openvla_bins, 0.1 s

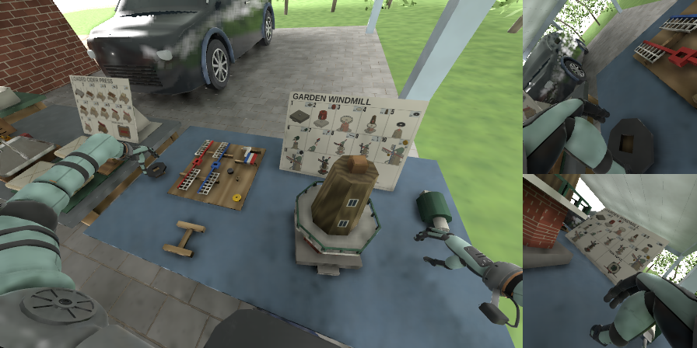R 425 195 455, -18 38 91, -7 -93 37, 36, tips 12 15 104, 18 63 105, 3 64 105. L -466 -43 738, 8 66 75, -5 75 -66, 81, tips 13 10 103, 18 -89 104, 4 -89 105. Base. Head 20 36. Camera 551, -8 -65 -75

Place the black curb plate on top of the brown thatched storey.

128 128 128 128 128 128 114 128 128 128 128 128 128 128 128 128 128 133 134 128 128 128 255 128 128 128 128 128 128 128 128 128 128 128 128 128 128
